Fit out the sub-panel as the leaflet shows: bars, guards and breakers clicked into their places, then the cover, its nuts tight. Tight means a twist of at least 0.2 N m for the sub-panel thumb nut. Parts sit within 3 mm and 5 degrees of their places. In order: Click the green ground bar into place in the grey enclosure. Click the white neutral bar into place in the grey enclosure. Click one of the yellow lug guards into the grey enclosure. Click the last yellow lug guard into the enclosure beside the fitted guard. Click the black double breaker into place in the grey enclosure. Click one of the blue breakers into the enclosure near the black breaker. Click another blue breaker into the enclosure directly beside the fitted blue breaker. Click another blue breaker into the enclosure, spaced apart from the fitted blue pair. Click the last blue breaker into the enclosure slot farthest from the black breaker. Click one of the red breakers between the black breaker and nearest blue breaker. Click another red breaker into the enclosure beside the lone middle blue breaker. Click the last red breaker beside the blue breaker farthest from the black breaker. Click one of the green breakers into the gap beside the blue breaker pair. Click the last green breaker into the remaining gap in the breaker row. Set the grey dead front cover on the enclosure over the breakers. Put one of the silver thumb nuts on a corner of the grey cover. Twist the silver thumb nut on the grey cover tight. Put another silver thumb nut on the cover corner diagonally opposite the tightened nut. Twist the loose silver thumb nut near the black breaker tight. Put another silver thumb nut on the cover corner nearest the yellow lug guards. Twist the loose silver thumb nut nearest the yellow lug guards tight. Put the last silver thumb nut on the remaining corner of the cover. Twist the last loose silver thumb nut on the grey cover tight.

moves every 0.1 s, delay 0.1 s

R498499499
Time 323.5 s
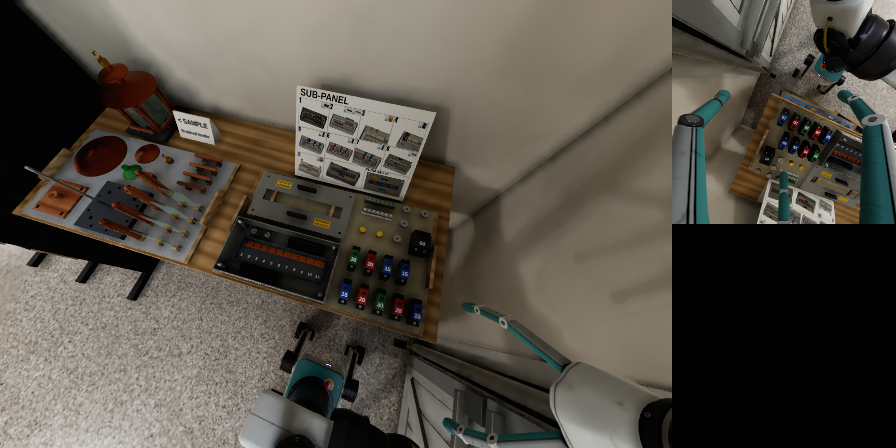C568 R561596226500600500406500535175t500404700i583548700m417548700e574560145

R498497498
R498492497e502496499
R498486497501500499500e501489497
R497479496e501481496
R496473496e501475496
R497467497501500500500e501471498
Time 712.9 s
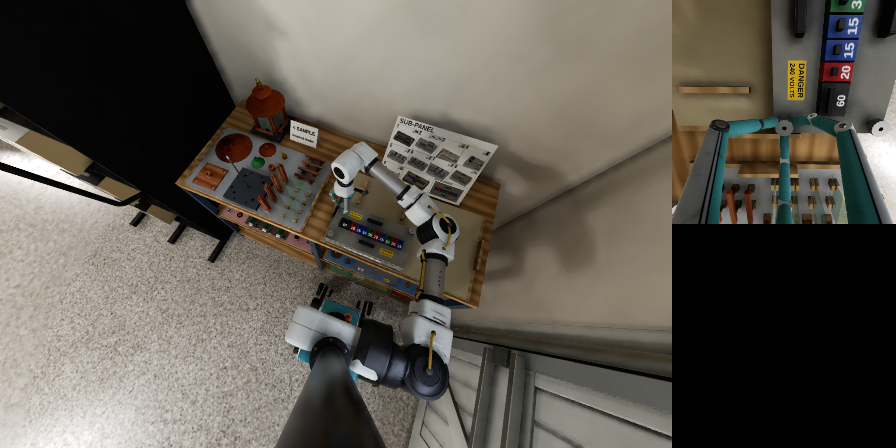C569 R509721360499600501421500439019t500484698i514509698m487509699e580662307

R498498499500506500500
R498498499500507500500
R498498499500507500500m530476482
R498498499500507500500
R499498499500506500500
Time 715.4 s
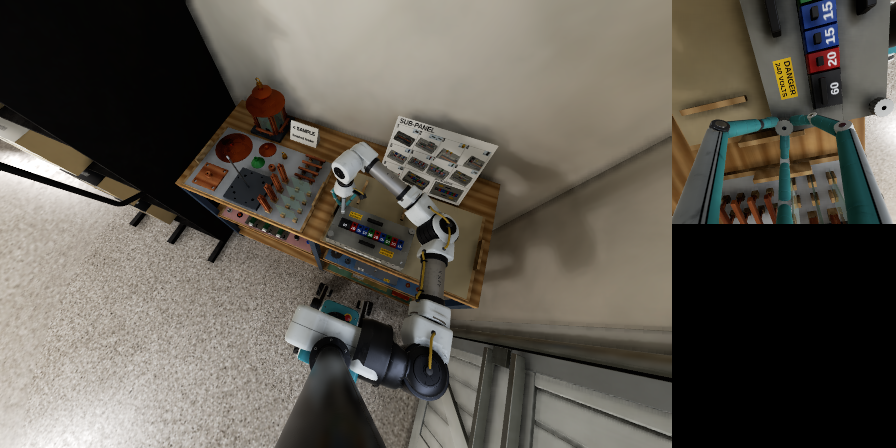C569 R509721359500600501408500460019t500484698i515507698m487509698e580662306

R499498499500506500500
R499498499500506500500i462488482m528472482
Rt501523492
R499497499500503500500
hold
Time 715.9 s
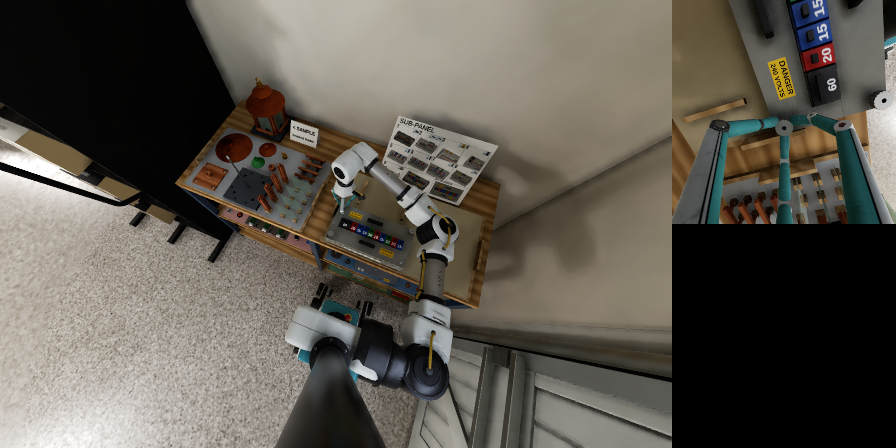C569 R509721359500600501406500466019t500484698i515507698m487509698e580662306

hold
hold
R499498499500503500500
R499498499500505500500t501524491i461489482m527471482
R499498499500506500500
R499498499500506500500
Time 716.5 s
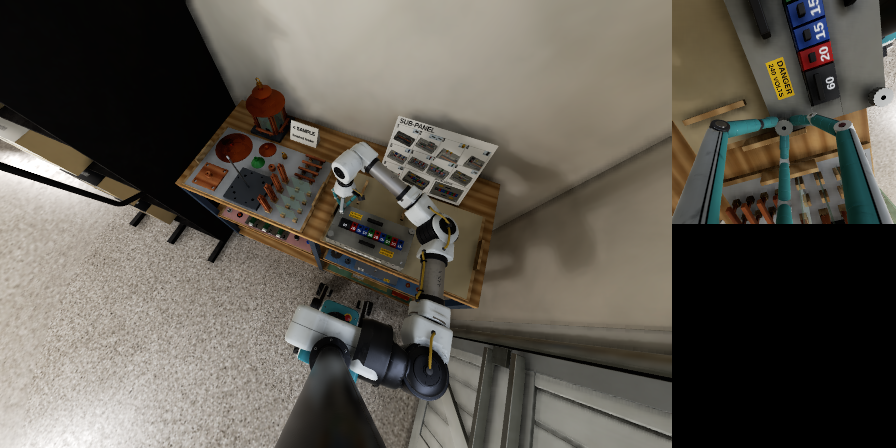C569 R509721359499600500405500469019t500484698i515507698m486508698e580662306

R499498499500506500500
R499498499500506500500
R499498499500505499500
hold
hold
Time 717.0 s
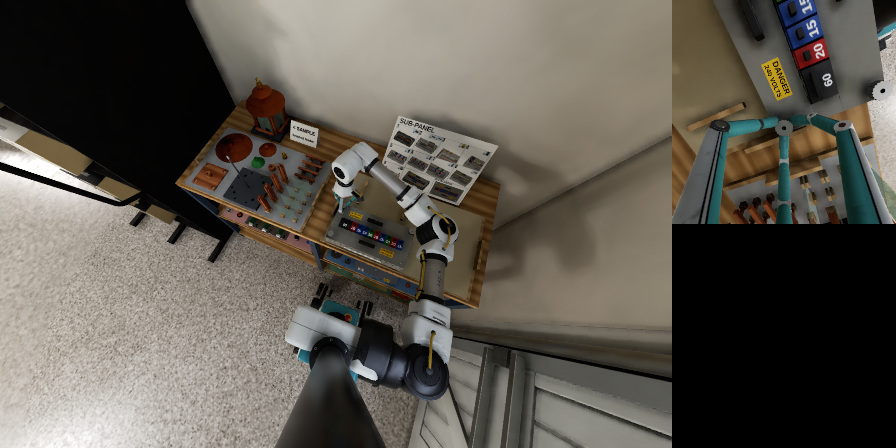C569 R509721359500600500403500475019t500484698i515507698m486508698e580662306

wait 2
R499498499500499500500t501512497i480494493m515486493
R499498499500497500500t500499500i500500501m500500501
R499498499500496500500i501501500m499500500
R499498499500495500500t500499500i501501500m499500500
Rt500499499i501501499m499500499
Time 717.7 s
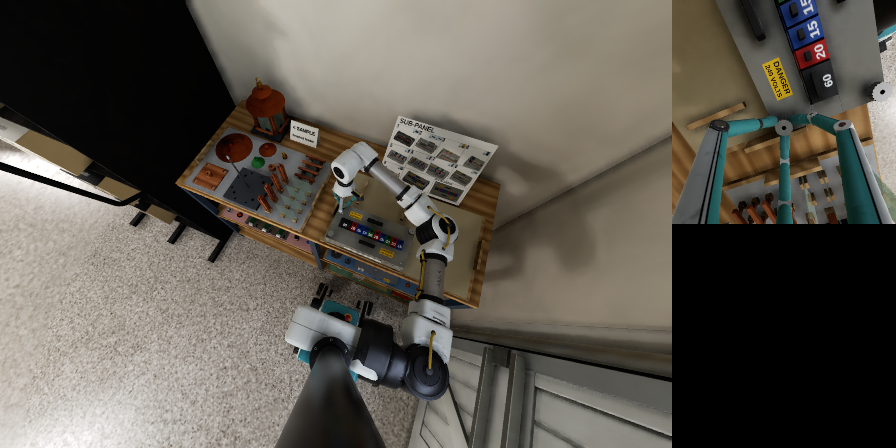C569 R509721359500600500404500472024t500482699i517508699m485510699e580662307

Rt500498499i502501499m498500499
Rt500494500i504503500m494502500
Ri504504500
Rt500496501i503503501m496502501
hold
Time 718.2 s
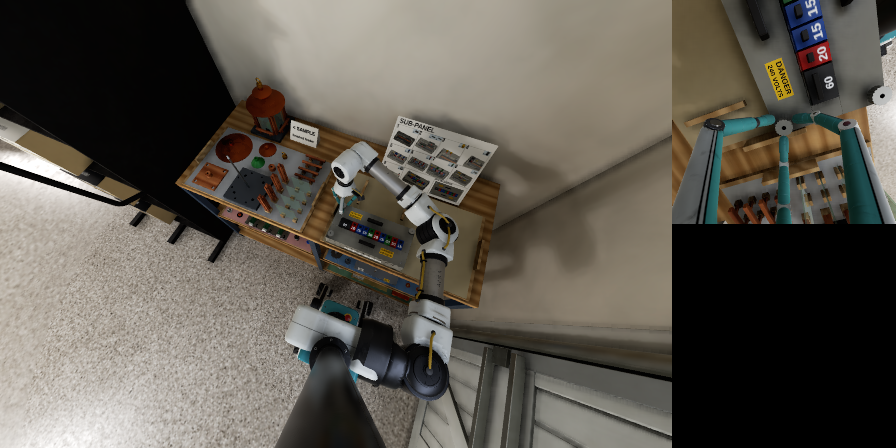C569 R509721360500600500405500470035t500476699i521511699m479512699e580662307

Rt500499501i501501501
hold
hold
R498500500
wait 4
R500489499t500498500i501501500m498501500
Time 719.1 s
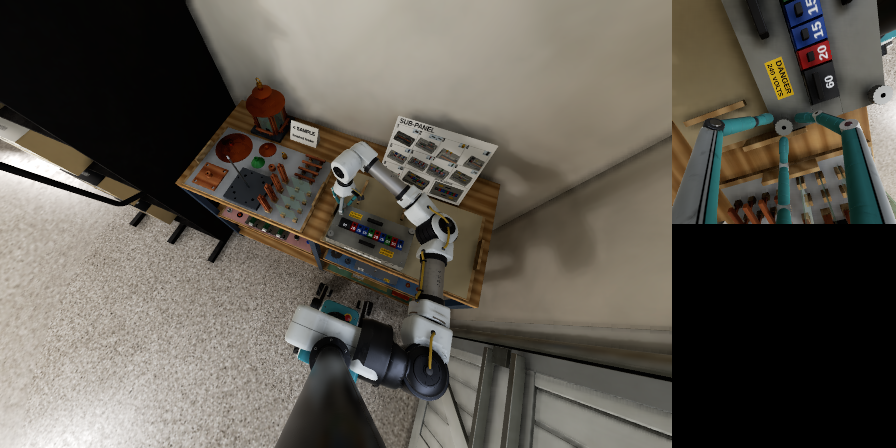C569 R509721360500600500405500470038t500475700i522513700m478512699e580662307

R504480498500499500500
R517471495501494500500e518480496
R532469492500487500500e531475490
R548473489500475500500e544477483
R559480487500463500500
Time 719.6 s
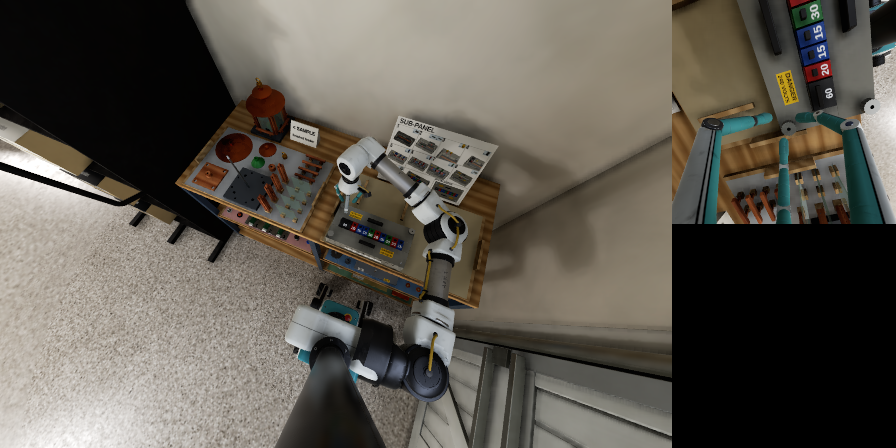C569 R518712358500600501409500458041t500473700i523514700m476513699e588655304

R565488485500455500500
R568492485500451500500
R568496484499449499500
R568498484499448499500
R568499484499448499500
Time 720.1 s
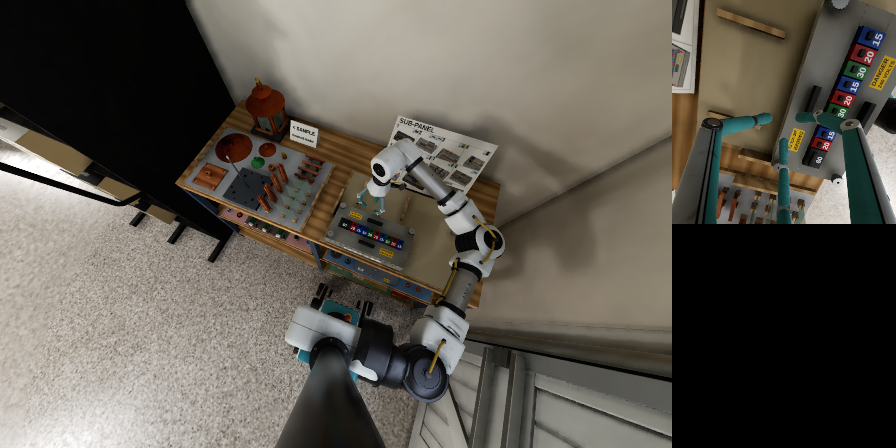C569 R544709352499600501454500411041t500473700i523514700m476513699e608653292

R569499484500448499500
R569499484500448500500
R568499484500448500500
R568499484500447499500
R568499484500447499500
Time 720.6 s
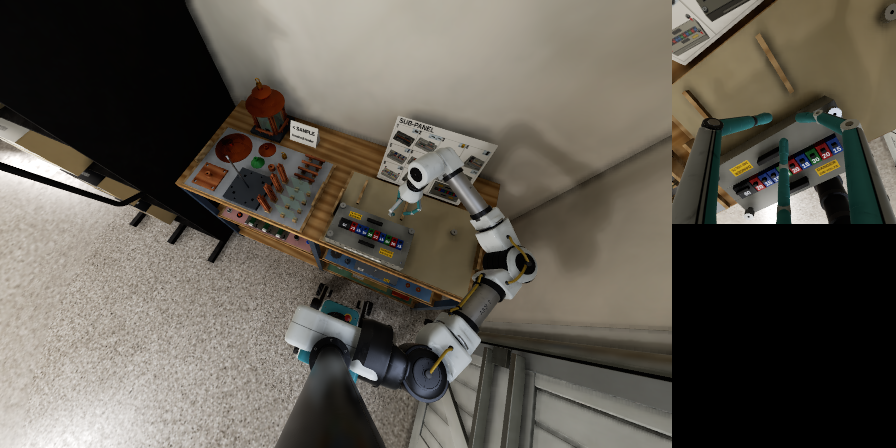C568 R572709347499600500523501403041t500473700i523514700m476513699e624653276

R568499484500447499500
R569499484500448499500
R569499484500448499500
R569499485500448499500
R568499485500448499500
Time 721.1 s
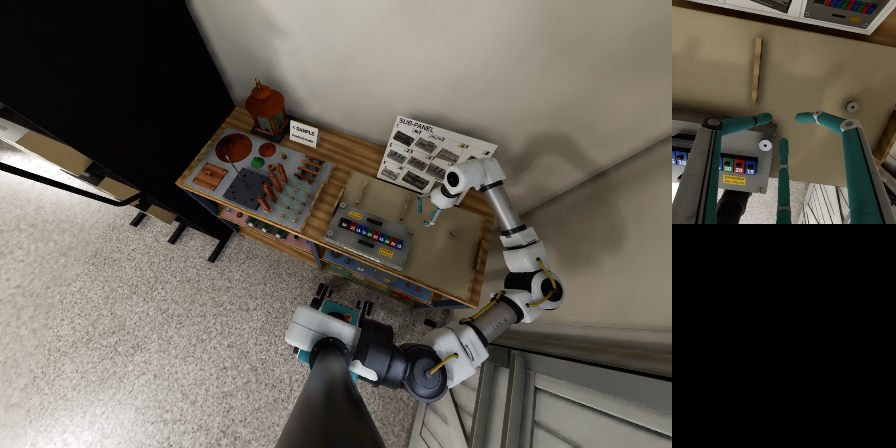C568 R600709341499600500582501442041t500473700i523514700m476513699e634652260

R568500484500448499500
R568502484500451500500
R566507484500455500500
R557520487500466499500
R545532489500478499500
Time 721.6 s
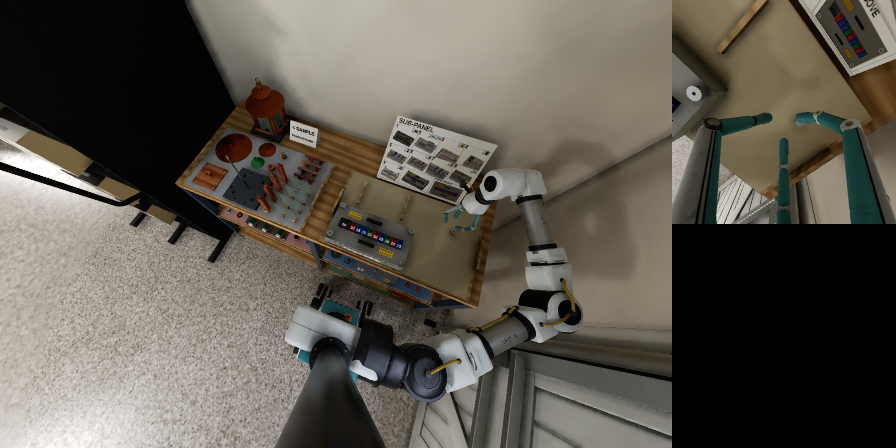C568 R626712336499600500600501502041t500473700i523514700m476513699e639652248

R528540493
R514541496
R504536498
R500529499
R499518499
